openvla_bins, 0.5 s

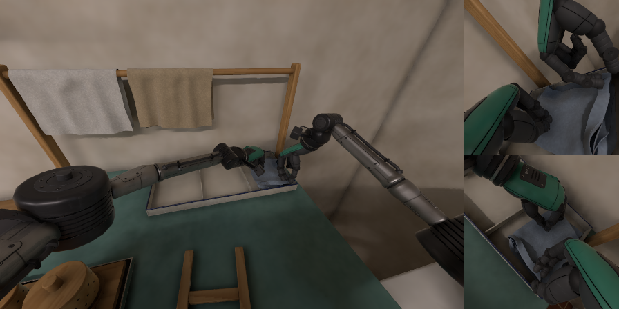R 194 83 576, -1 97 23, -50 -20 84, 10, tips 15 34 124, 23 59 125, 6 59 125, -10 40 66, -22 39 59. L 107 54 659, 26 60 75, -61 71 -36, 0, tips 15 -42 124, 24 -49 125, 6 -49 125, -10 -43 56, -22 -42 51. Base. Head -6 26. Camera 424, 1 -84 -55

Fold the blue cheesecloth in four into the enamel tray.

125 121 121 126 129 127 24 128 128 128 128 128 128 128 128 128 128 128 128 128 128 128 128 128 128 128 128 128 0 128 128 128 128 128 128 128 128 128 128 128 128 128 128 128 128 128 128 128 128
